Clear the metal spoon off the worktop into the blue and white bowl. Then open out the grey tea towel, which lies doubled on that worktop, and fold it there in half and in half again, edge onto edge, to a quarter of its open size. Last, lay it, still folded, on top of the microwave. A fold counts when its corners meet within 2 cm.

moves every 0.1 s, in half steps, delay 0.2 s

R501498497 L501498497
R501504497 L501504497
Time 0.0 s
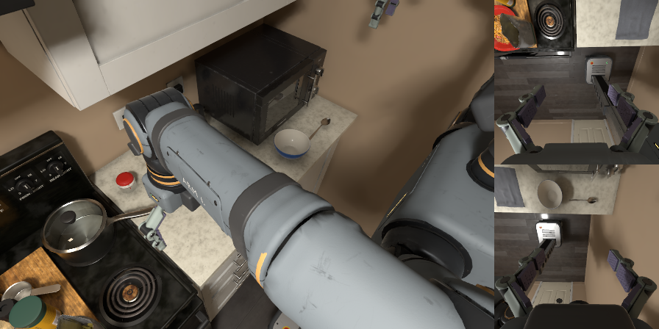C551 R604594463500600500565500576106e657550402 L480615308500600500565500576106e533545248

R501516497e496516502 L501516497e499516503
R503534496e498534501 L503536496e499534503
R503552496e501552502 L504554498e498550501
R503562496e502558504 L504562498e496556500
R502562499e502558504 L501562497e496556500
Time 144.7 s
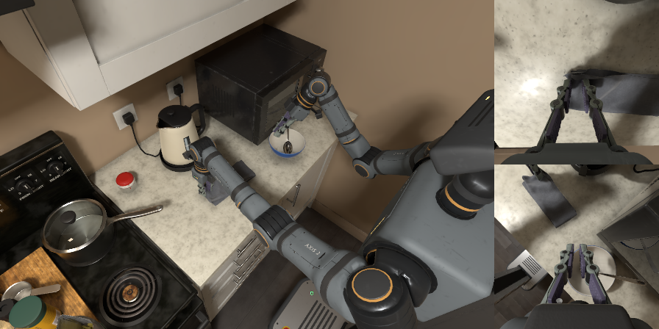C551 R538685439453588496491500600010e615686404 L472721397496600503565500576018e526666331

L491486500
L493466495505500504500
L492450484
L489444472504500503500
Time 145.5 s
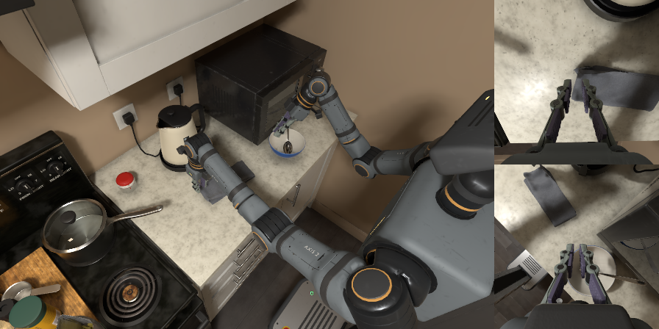C551 R538685439453588496491500600010e615686404 L468713395493599507565499576018e526667330

L480450432
L481458440498500496500
L489472458
hold
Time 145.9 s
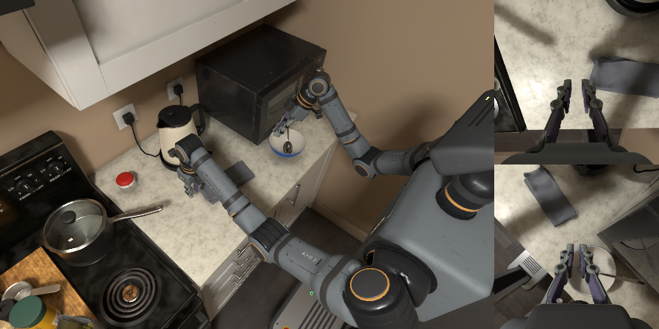C551 R538685439453588496491500600010e615686404 L464703383493600507565500576018e524671325

hold
hold
hold
R490508490498514496505
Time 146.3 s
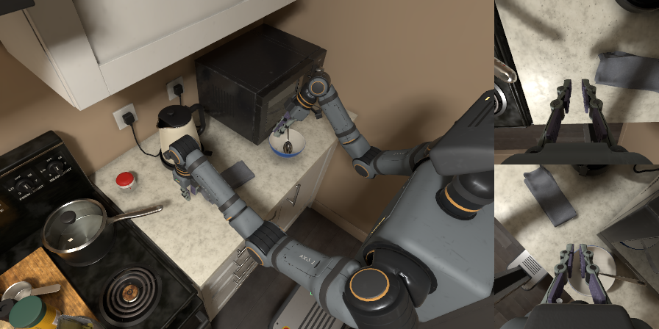C551 R538685439453588496491500600010e615686404 L463701380494600506565499576018e522672323

R476518481494528494510
R465528473491540491500 L501498497
R461532473488544490508
R461532473487546489500
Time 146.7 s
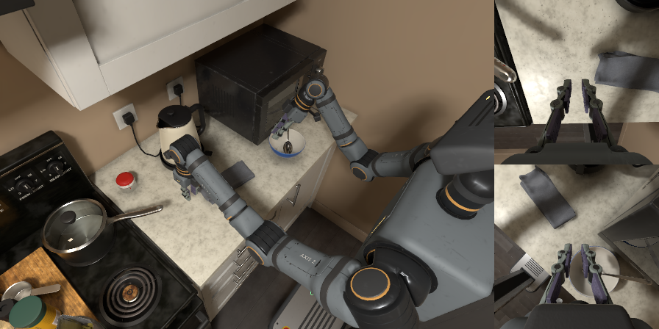C551 R536686438454589497497502600017e613687402 L463701380494600506565500576018e522671323

R462532475487546489506
R461532473487546489500
R461534473489544488505
R459536474488544486500
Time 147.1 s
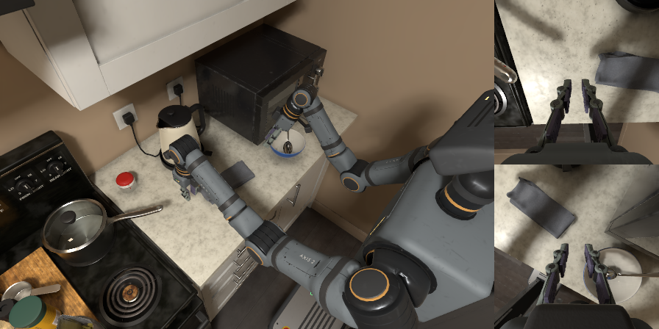C551 R529693434460592502527509596030e603689392 L463701380494600506565500576018e522671323

R457540475489542483505
R454546477487540480500
R454552477487538475504
R452556478487534471500
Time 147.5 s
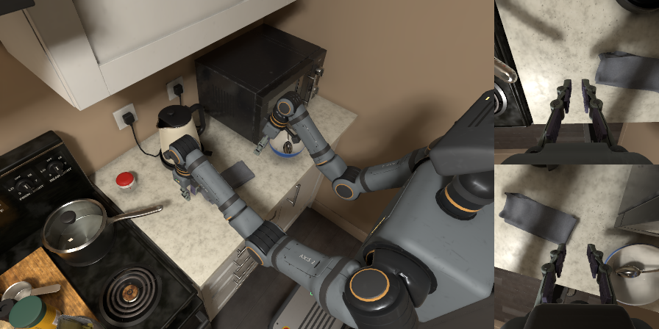C551 R522700430469595504551512585039e593688383 L463701379494600506565500576018e522671323

R453560480488532468503
R455560479492530468500
R461554482497526470500
R475536486500516479500
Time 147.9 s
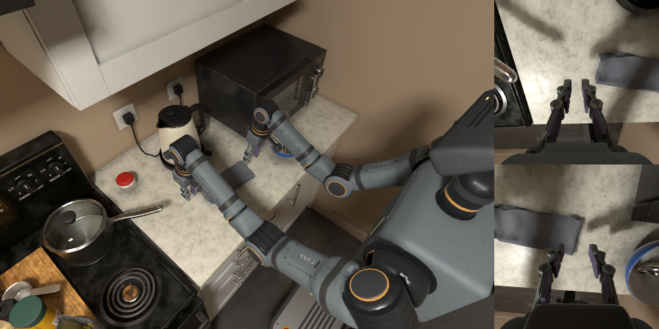C551 R513710427487599501568508572046e584681381 L463701379494600506565499576018e522671323

R489516492502508490500
hold
hold
hold
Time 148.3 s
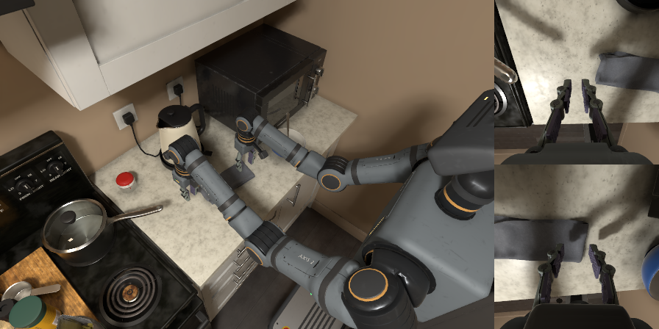C551 R508716425499600501576500565046e577674382 L462701379494600506565499576018e522672323

hold
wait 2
R504498500
hold
hold
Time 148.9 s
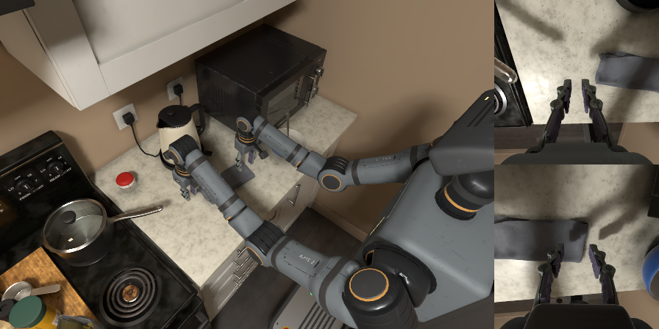C551 R508716425499600501576500565046e578674382 L463701379494600506565499576018e522671323

R503498501
hold
hold
hold
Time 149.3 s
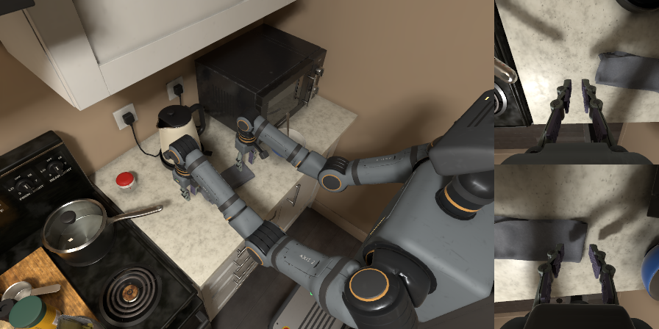C551 R509716425499600501576500565046e578674382 L463701379494600506565499576018e522671323

R503502496500512500500
R504508495500524500500
R506514494499536498500
R507516496499538498500
R507518496497534499500
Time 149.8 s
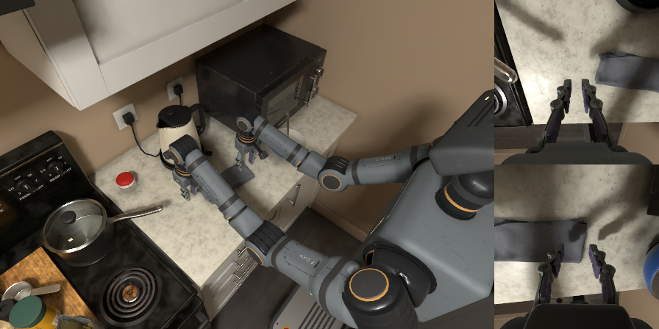C551 R509716425499600501578500563046e578674382 L463701379494600506565499576018e522671323

R505522497498524501500
R505526497500514500500
R504526498500506500500
R504518498
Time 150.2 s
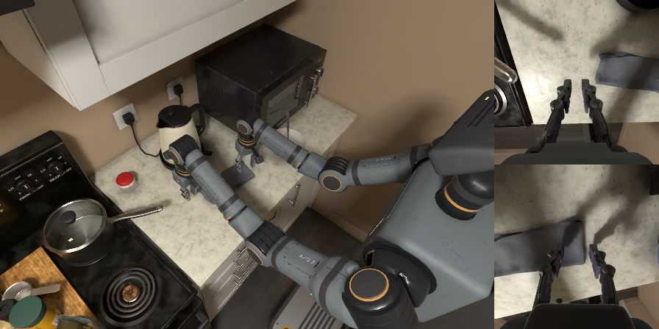C551 R509720424500600500590500544046e578675382 L463701379494600506565499576018e522671323

hold
R504504498500500500460
R504504498500500500460
R504504498500500500460
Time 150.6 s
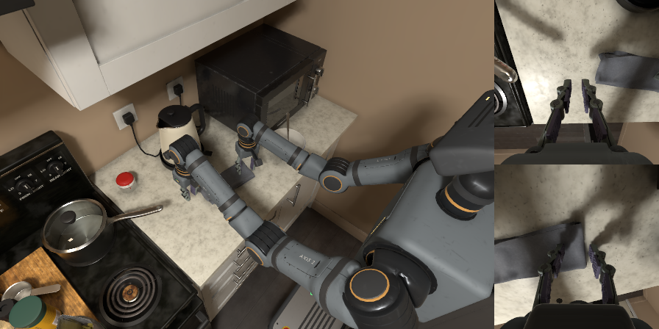C551 R510723424500600500591500542046e579675382 L463701379494600506565499576018e522671323

R504506498499500498460
R504506500501500497490
R504506500501500497491
R504504500501500497495
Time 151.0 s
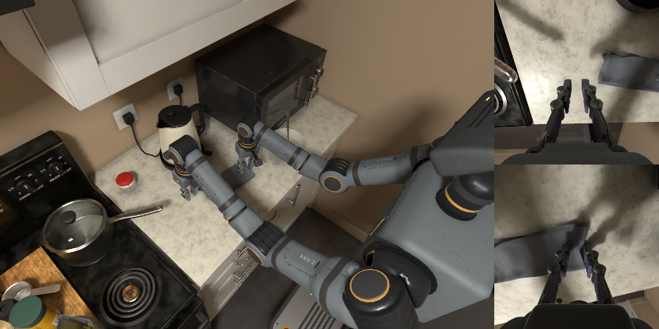C551 R509723424499600500591501542018e579676382 L463701379494600506565499576018e522671323

hold
hold
hold
R505504497500498500500
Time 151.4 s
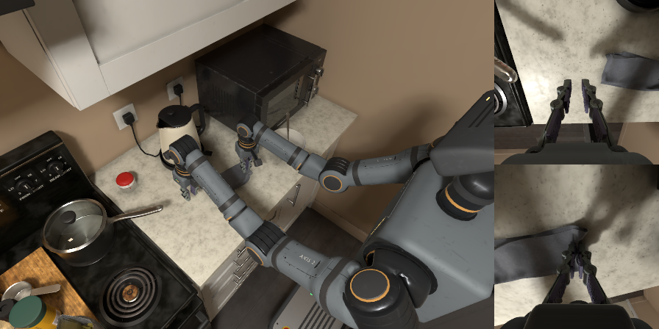C551 R509723424500600500591500541003e579675382 L463701379494600506565499576018e522671323

hold
hold
hold
R504484498493494508500
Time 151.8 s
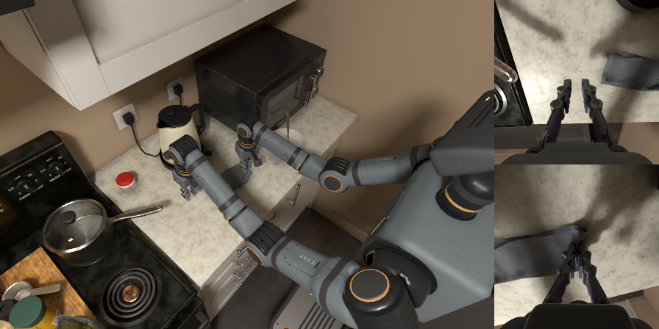C551 R509723424500600501591500542003e579675382 L463701379494600506565499576018e522671323

R504462500489490517500
R504442500489486526500
R504428500494484531500
R504422500499482532500
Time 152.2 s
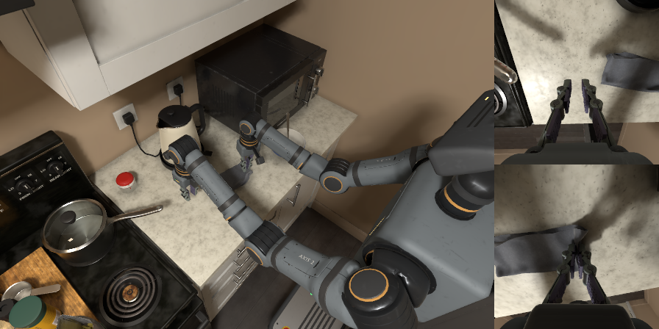C551 R509720424494600497589507545003e580677382 L462701379494600506565499576018e522671323

R502414499503482532500
R500404500507482530500
R501392502510484531500
R500386504511484530500
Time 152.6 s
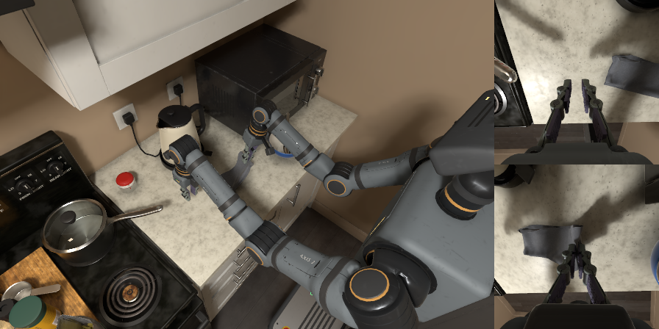C551 R510709425478598495583521552003e584681382 L463701379494600506565499576018e522671323

R499382507513484529500
R498384513512486527500
R496386518513488525500
R495388525512492523500
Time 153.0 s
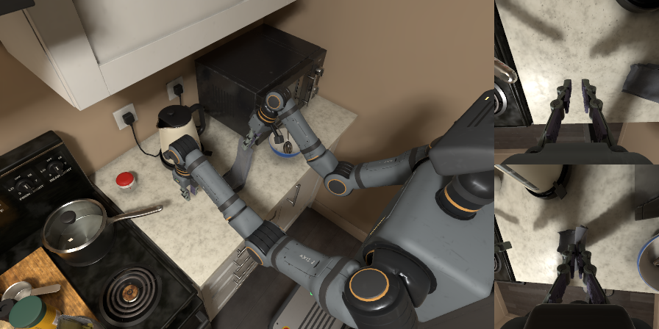C551 R509688426460592499572532562003e585681383 L463701379494600506565499576018e522671323

R493390533513494520500
R491390539513496516500
R490392541511498512500
R490394541512498510500
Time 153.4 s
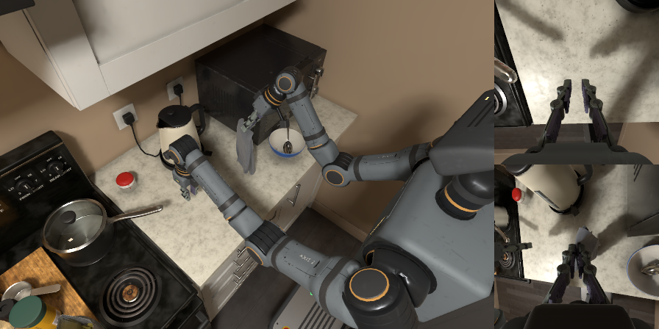C551 R508670430449586504564536568003e583677389 L463701379494600506565499576018e522671323

R489398540511498508500
R491412534509498509500
R494428528507500505500
R498454517505500504500
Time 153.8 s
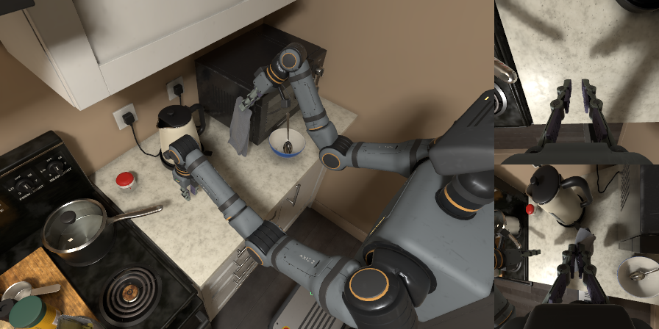C551 R506655437445583507562535570003e580667397 L463701380494600506565499576018e522671323

hold
hold
hold
hold
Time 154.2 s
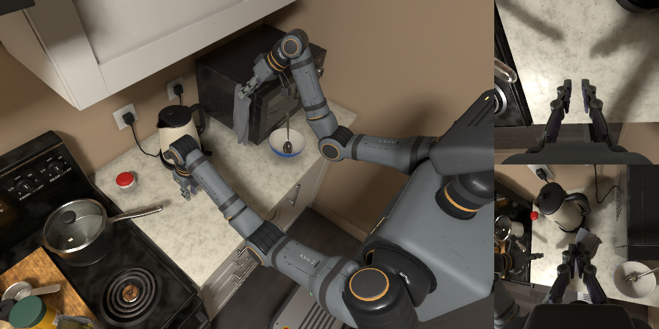C551 R505645441443582510561534572003e579660401 L463701380494600506565499576018e522672323

hold
hold
hold
hold
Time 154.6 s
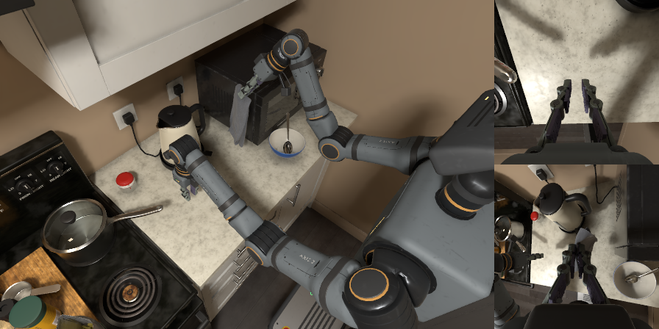C551 R505645441443581510561534572003e579660401 L463701380494600506565499576018e522671323

hold
hold
hold
hold
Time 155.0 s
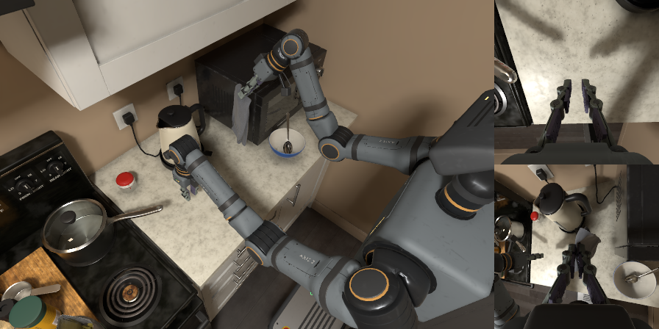C551 R505645441443581510561534572003e579660401 L463701380494600506565499576018e522671323

hold
hold
hold
hold
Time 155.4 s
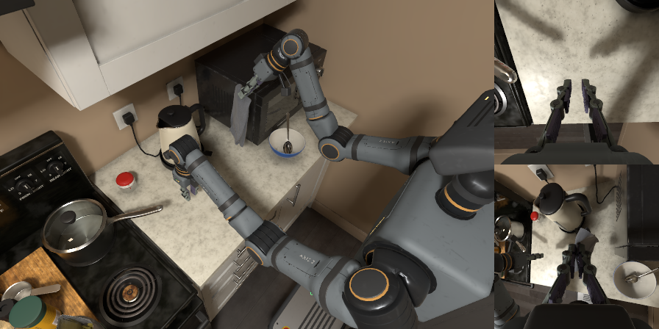C551 R505645441443581510561534572003e579660401 L463701379494600506565499576018e522671323

hold
hold
hold
hold
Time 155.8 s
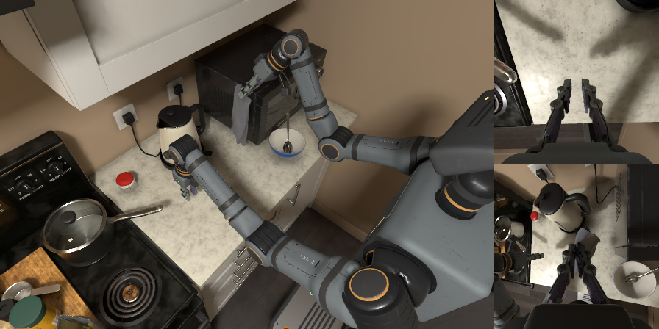C551 R505645441443581510561534572003e579660401 L463701379494600506565499576018e522671323

hold
hold
hold
hold
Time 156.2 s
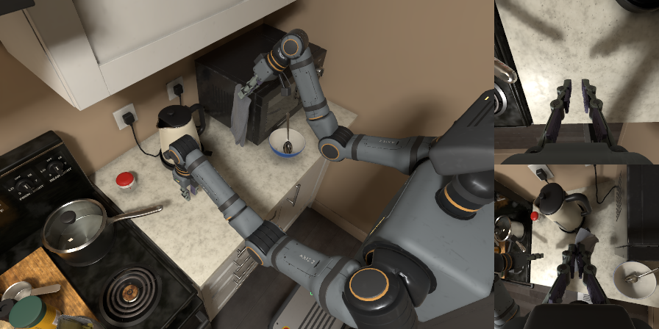C551 R505645441443581510561534572003e579660401 L463701379494600506565499576018e522671323

hold
hold
hold
hold
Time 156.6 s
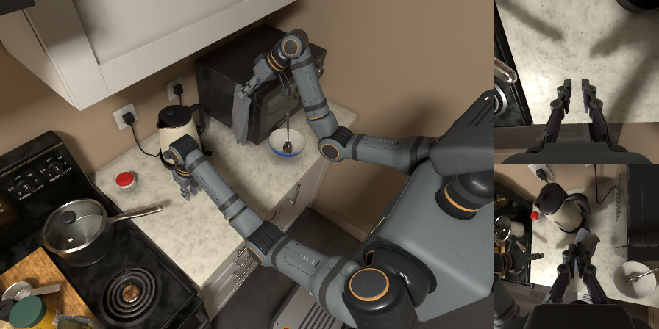C551 R505645441443581510561534572003e579660401 L463701379494600506565499576018e522671323

hold
hold
hold
hold
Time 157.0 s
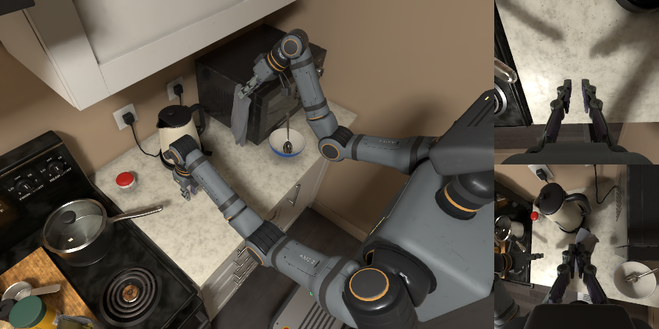C551 R505645441443581510561534572003e579660401 L463701379494600506565499576018e522671323

hold
hold
hold
hold
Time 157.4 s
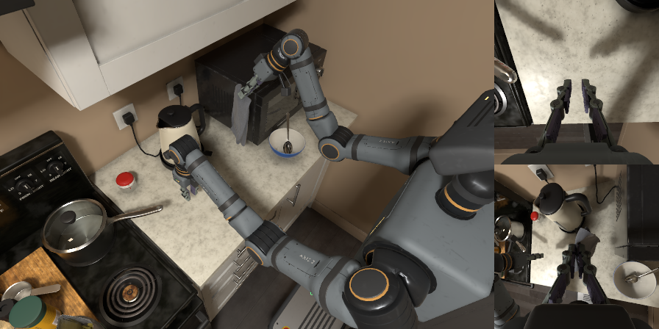C551 R505645441443581510561534572003e579660401 L463701379494600506565499576018e522671323

hold
hold
hold
hold
R499492519512502505500
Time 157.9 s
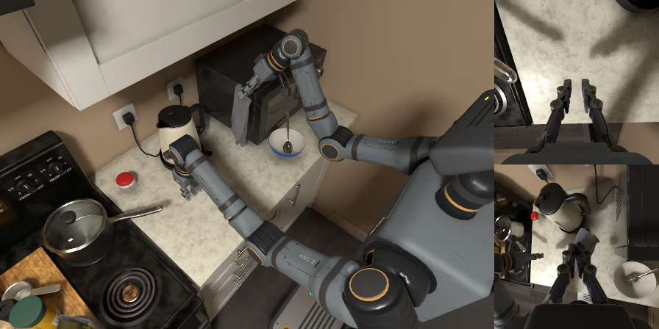C551 R505645441443581510561534572003e579660401 L463701379494600506565499576018e522671323

R494486540522504511500
R490482562534506518500
R490480571540508520500
R497482579540508520500
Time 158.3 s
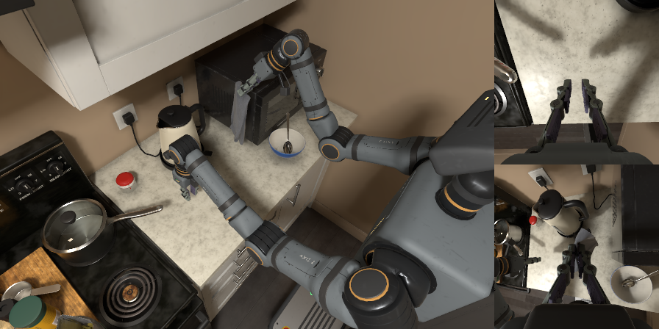C551 R504644444441579516561531573003e579661401 L463701379494600506565499576018e522671323

R507484582538508516500
R522488584533506512500
R536494585527504508500
R548498581520504503500
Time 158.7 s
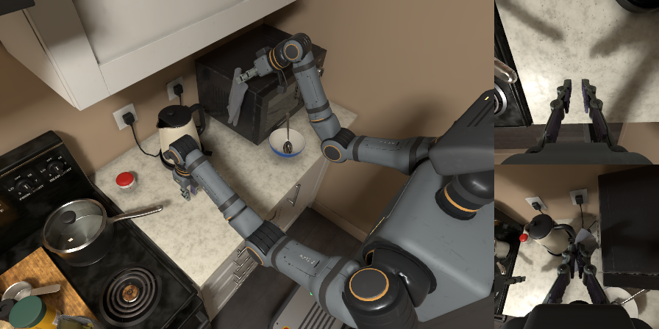C551 R504642458434567534561521576003e582664402 L463701379494600506565499576018e522671323

R557502578513502500500
R562504574510502497500
R565506572509502495500
R564508570507502496500
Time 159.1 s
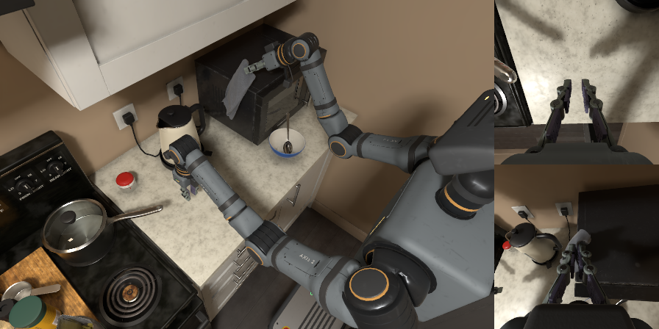C551 R511642471434562543562513577003e589666409 L463701380494600506565499576018e522672323

R563510568506502494500
R561512567504502495500
R559512564503502494500
R556514563503502494500
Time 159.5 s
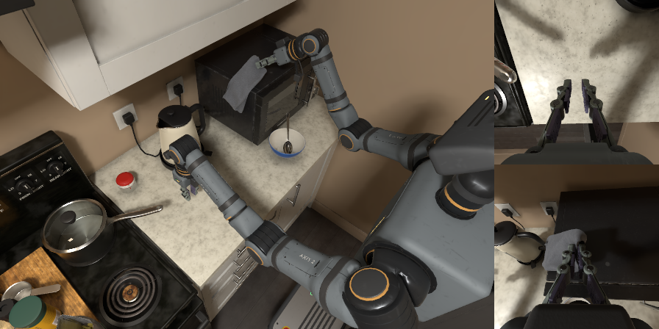C551 R522644484436562546563509577003e599665416 L463701380494600506565499576018e522672323

R555514561502500492500
R555514561499500489500
R555516561496500488500
R554516559495502487500
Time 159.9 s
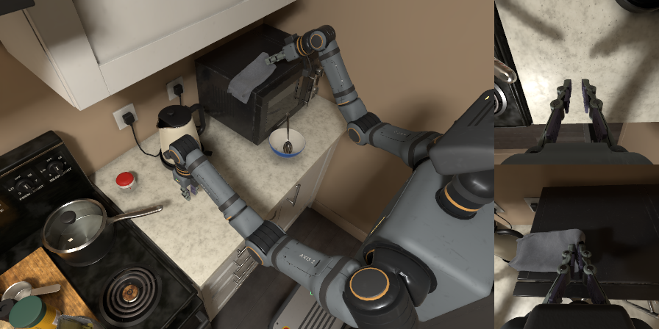C551 R531646495439564547564505577003e607663421 L463701380494600506565499576018e522671323

R554518559497502486500
R554516559497502486500
R554516559498502488500
R550516555496500488500
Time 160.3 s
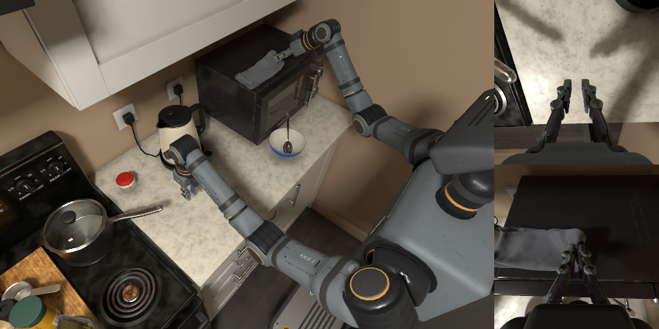C551 R540650506444569545564503577003e611658426 L463701380494600506565499576018e522672323

R542512545497500490500
R528508528
hold
hold
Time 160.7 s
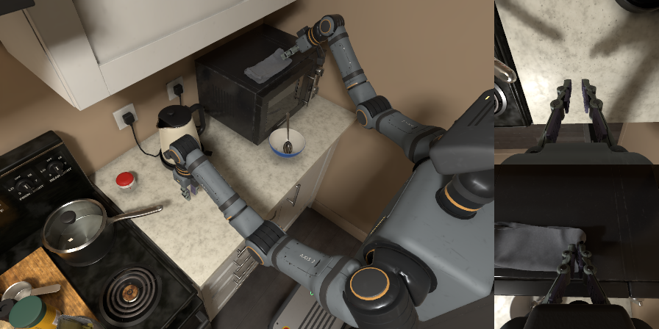C551 R548653515448574543564501577003e612651429 L463701380494600506565500576018e522672323

hold
hold
hold
hold
hold
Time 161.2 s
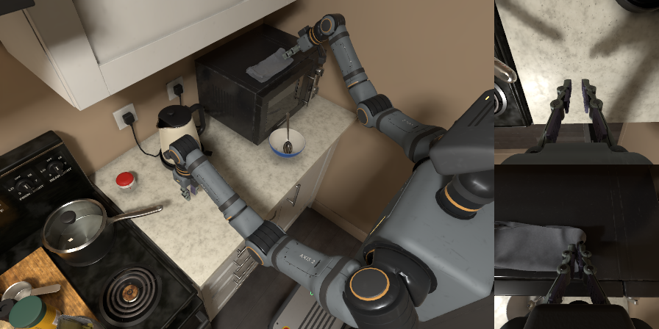C551 R549653516449574543565500576003e613650429 L463701380494600506565500576018e522671323

R499496494
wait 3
R502496495503500501518
R503494494504500503537
R505492493505500504500
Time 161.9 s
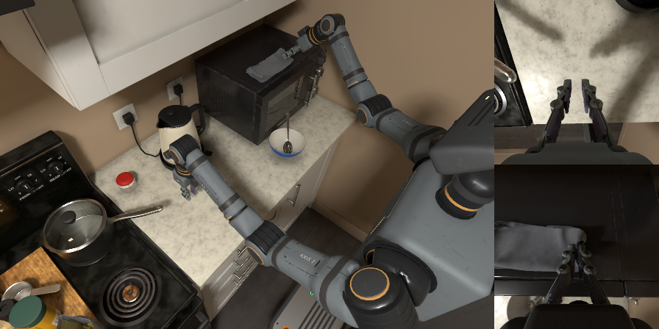C551 R549653516449574543565500576003e612650429 L463701380494600506565500576018e522671323

R509486491
R516470483
R524456473
R533446464499500498500
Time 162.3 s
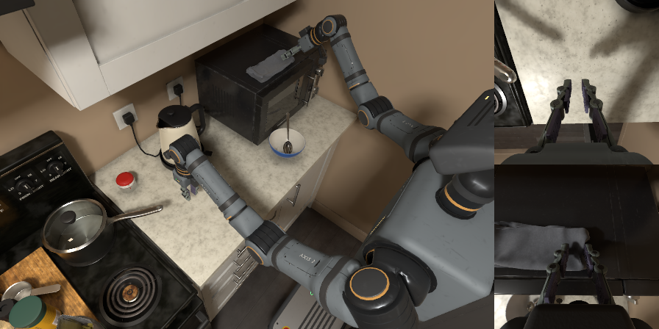C551 R549652515447572545565500576034e614652429 L463701380494600506565500576018e522671323

R537446455
R543450441
R552454427497500499500
R554460415496500497500
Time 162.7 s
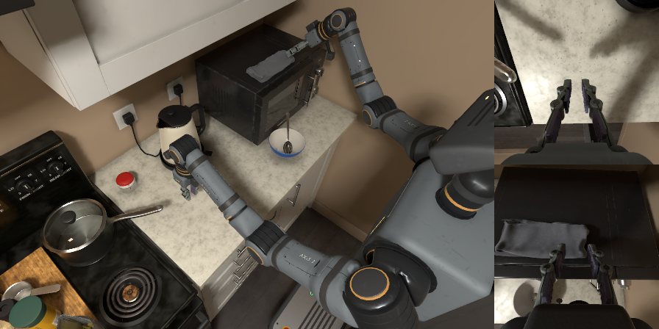C551 R554644510448573545565499576040e618652430 L463701380494600506565499576018e522671323

R555462412
R546470421
R536476436
R521486459
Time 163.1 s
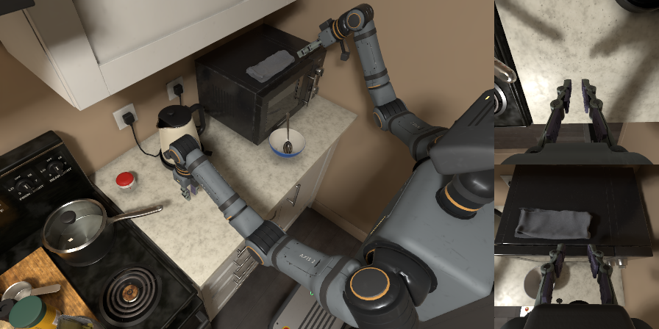C551 R562638499449573545565499576040e628655430 L463701380494600506565499576018e522671323

R511492478
hold
hold
hold
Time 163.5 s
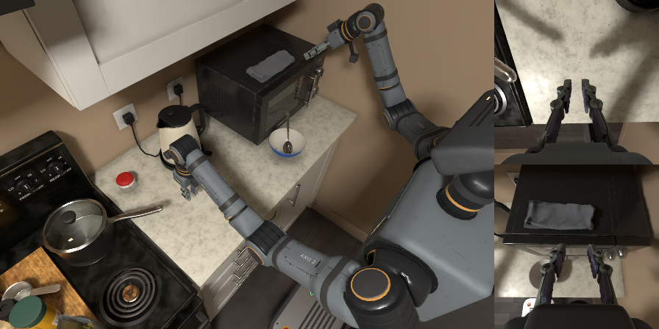C551 R567635491449574544565500576040e636654430 L463701380494600506565499576018e522671323

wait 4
R503496496
hold
hold
hold
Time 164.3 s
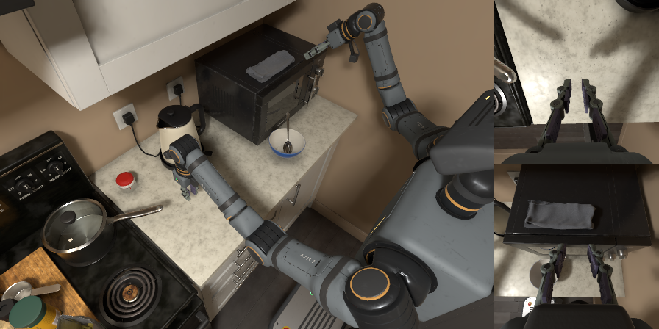C551 R567635491449574544565500576040e636654430 L463701380494600506565500576018e522671323

R500498496
hold
L505490504505502502500
L512474518514506501500
L523456535525510500500
L532440551534514500500
L535432558538518500500
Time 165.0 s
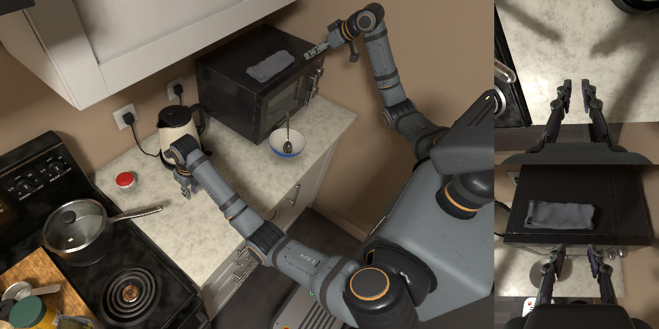C551 R567635491449574544565500576040e636654430 L463700381494599508565498576018e522672323

L536430563541518501500
L536430563543520500500
L535430565542518498500
L536430567542518498500
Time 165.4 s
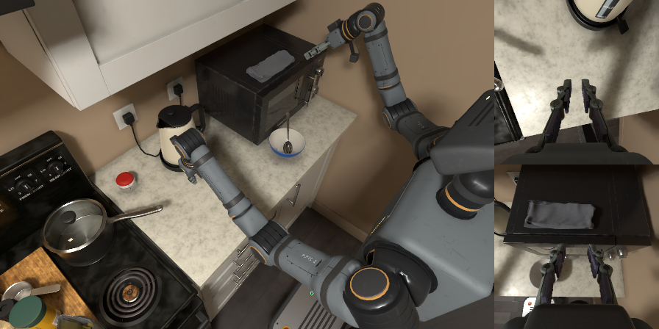C551 R567635491449574544565500576040e636654430 L469689390495596528572484567018e524673324

L536430572543518500500
L537432578543518500500
L536432585543518500500
L534436593541518501500
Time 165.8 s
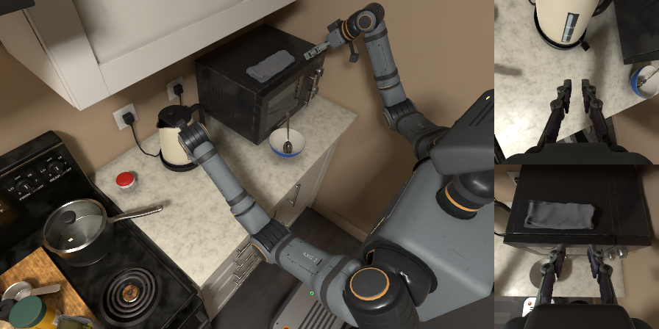C551 R567635491449574544565500576040e636654430 L474678402499586550578469554018e525672325

L530440599540518499500
L529444605538516500500
L528448608536514499500
L527450610534514500500
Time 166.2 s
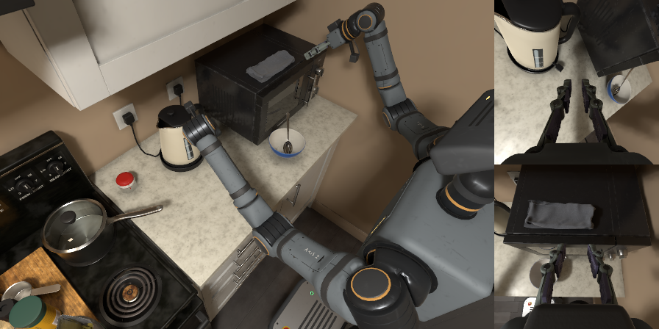C551 R567635491449574544565500576040e636654430 L480668417506572569583458537018e526669329

L527454610534514500500
L523454608532512501500
L524458605532512501500
L519462592528510501500
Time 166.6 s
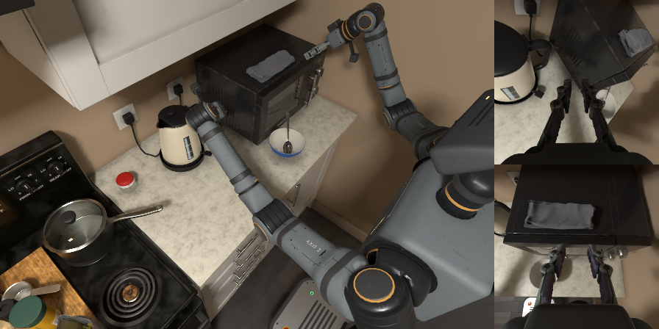C551 R567635491449574544565500576040e636654430 L485660436513558581585452521018e526661334

L517468575525508500500
L510476549516504500500
L506486524
hold
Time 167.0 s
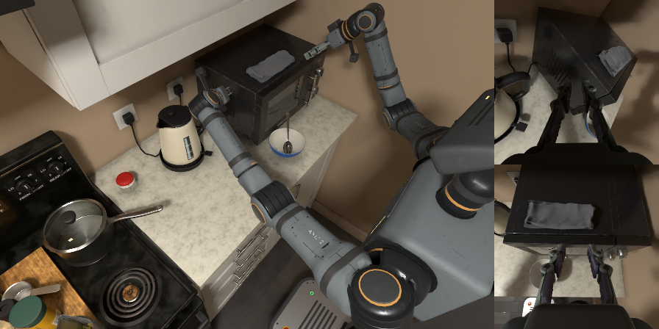C551 R567635491449574544565500576040e636654430 L488654452518546587586450508018e524648339

hold
hold
hold
hold
